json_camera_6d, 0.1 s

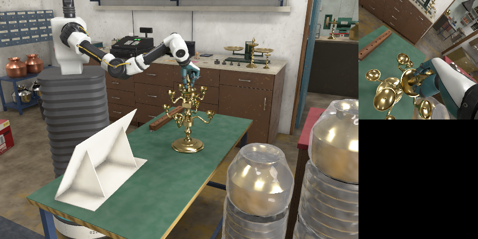R 43 -170 1524, 1 93 37, 53 -32 78, 22, tips 13 28 124, 25 64 126, 7 65 126, -10 40 59, -21 40 54. Base. Camera 740, -1 -93 -37
{"arm": {"position": [0.043, -0.170, 1.524], "rotation": [-0.845, -0.192, 0.499, 0.535, -0.316, 0.784], "gripper": 0.022, "thumb": [0.013, 0.028, 0.124], "index": [0.025, 0.064, 0.126], "middle": [0.007, 0.065, 0.126], "ring": [-0.010, 0.040, 0.059], "little": [-0.021, 0.040, 0.054]}, "base": [0.000, 0.000, 0.000]}

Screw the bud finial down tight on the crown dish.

{"arm": {"position": [0.043, -0.170, 1.523], "rotation": [-0.584, -0.295, 0.756, 0.812, -0.217, 0.542], "gripper": 0.007, "thumb": [0.017, 0.038, 0.122], "index": [0.023, 0.058, 0.124], "middle": [0.006, 0.058, 0.123], "ring": [-0.010, 0.041, 0.057], "little": [-0.021, 0.041, 0.052]}, "base": [0.000, 0.000, 0.000]}
